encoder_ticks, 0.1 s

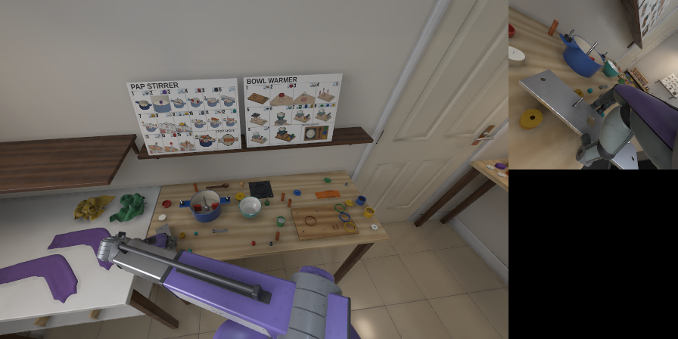R joints -44 74 200 -36 -104 123, 548 319 44, -4 -17 -98, 18 -97 16, 54, tips 18 13 109, 22 83 123, 3 81 123, -9 31 79, -18 32 70. Torso joints 708. Base. Camera 31 138 892, 66 -31 -69, -43 -90 0
1545,2895,200,1637,864,3448,54,18,13,109,22,83,123,3,81,123,-9,31,79,-18,32,70,708,0,0,2048

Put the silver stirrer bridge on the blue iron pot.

1545,2897,200,1637,862,3447,39,16,18,106,22,72,123,3,71,121,-9,31,78,-18,32,71,708,0,0,2048
